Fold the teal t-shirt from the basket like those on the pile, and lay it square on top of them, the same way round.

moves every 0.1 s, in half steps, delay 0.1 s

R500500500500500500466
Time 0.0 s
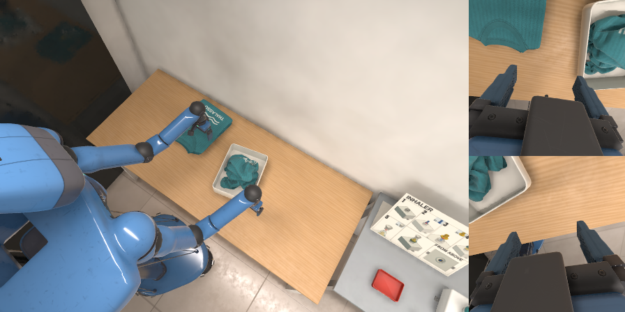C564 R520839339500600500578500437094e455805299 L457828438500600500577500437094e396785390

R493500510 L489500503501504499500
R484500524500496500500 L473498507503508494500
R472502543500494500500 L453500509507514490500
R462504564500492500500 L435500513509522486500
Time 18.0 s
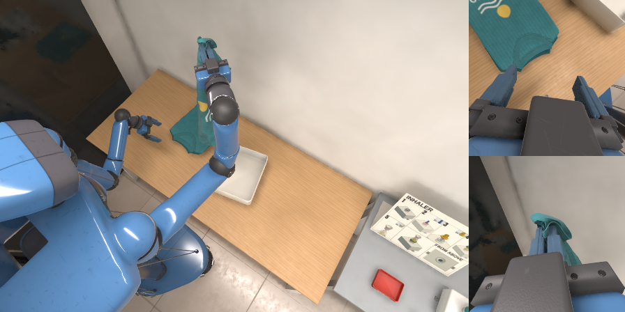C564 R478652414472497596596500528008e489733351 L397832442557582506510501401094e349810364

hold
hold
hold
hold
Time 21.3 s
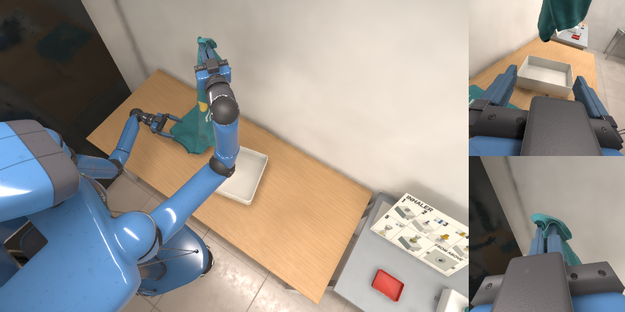C564 R478652414472497596596500528008e489733351 L428817438595512470470499405094e353806378

L568510482496498490500
L568510482497498491500
L567512483497500491500
L554510487497500491500
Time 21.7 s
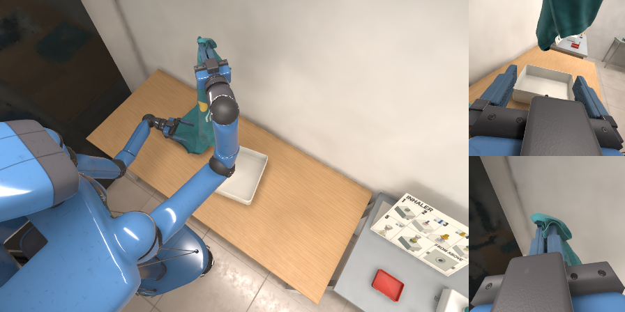C564 R478652414472497596596500528008e489733351 L444819434595504470470500405094e357806378

L540508492499498493500
L521502496
L506500497500500500500
hold
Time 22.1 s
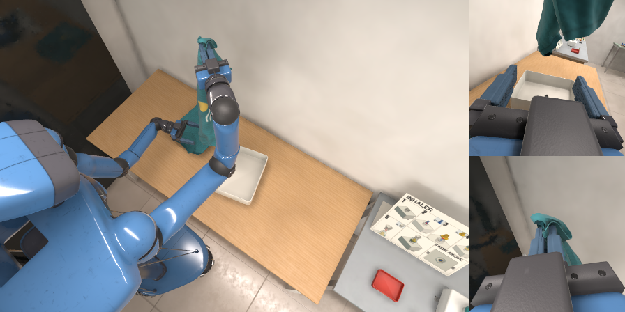C564 R478652414472497596596500528008e489733351 L451821432596500471471500404094e360805379

hold
hold
hold
hold
R507496487503496500500 L499498501500494506460
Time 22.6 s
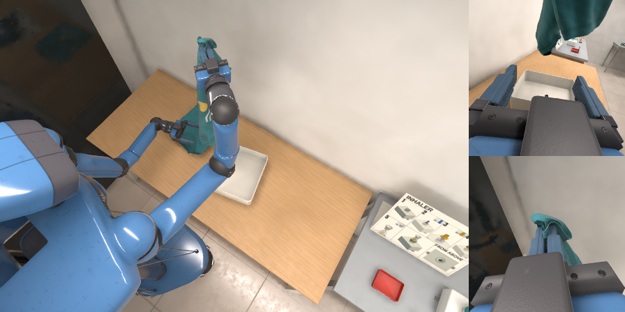C564 R478652414472497596596500528008e489733351 L451821432596500470470500404094e360805379

R516492476503490500500 L496496501500488511460
R525488465504484502500 L494496500500484517460
R532486458504482502500 L496496501500478520463
R535486456504480502500 L496496504499476523500
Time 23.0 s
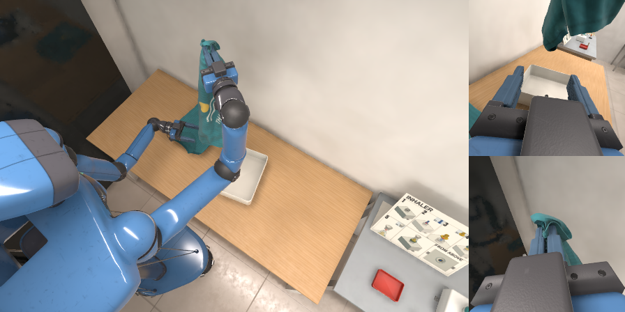C564 R482650408464494593593500536008e494733347 L450820433597510480480497402066e358807374

R532486455504478502500 L494496506499476525500
R528488460503480503500 L494498506499474525500
R525488462503480503500 L494500506499474523500
R523488464506480503500 L493502507499476523500
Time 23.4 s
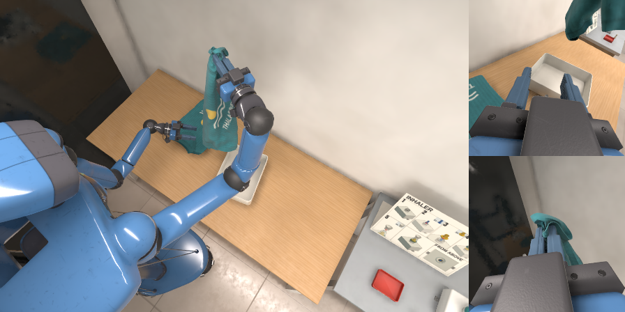C564 R489648399451492587587501549008e502730338 L449820434596528499500495400050e354809366

R525488462506480503500 L493502507499476523500
R525490462504480502500 L496502504499474523500
R524490461504478502500 L497502503498474524500
R522492462504478502500 L496502504498476524500
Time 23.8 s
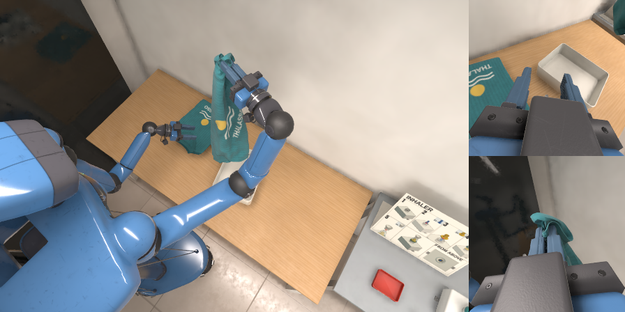C564 R495645391438488578578500562008e507727331 L448821435588545516520496402050e353810361

R519492465504480502500 L494502506498476524500
R516494471503484503500 L496502504495476521500
R515496472503486503500 L500504500490476521500
R515496472503486503500 L504506496485476519500
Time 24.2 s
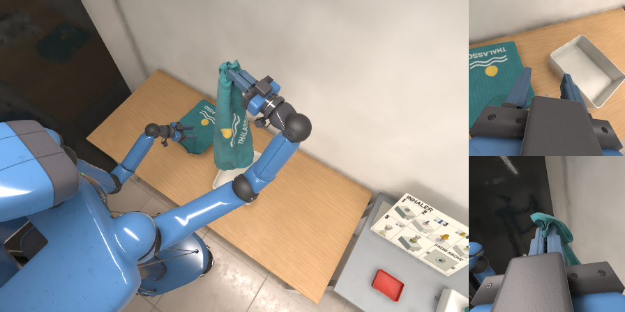C564 R499644383428485568569500572007e510724327 L447821436575559530538498408050e354810360

R516494471503488503500 L509506492484476518500
R515494472501490501500 L516506488483476517500
R515496472501490501500 L523508484483476517500
R512496472503488503500 L530510482483476517500
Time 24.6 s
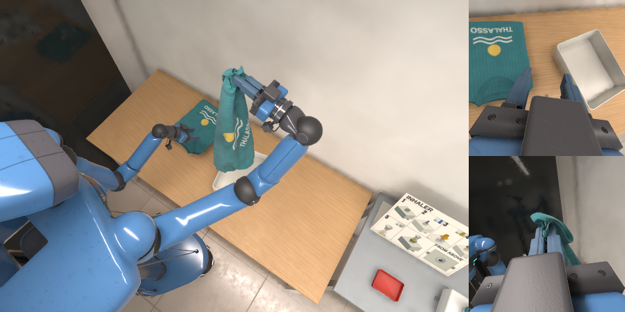C564 R502643377423484561562500578007e511722323 L450823434560573534555493417050e359809363

R511494473503488503500 L534510481483476519500
R509494475501488501500 L536510477483476519500
R509494475501488501500 L540510473483476517500
R508494476503490503500 L546512470483476517500
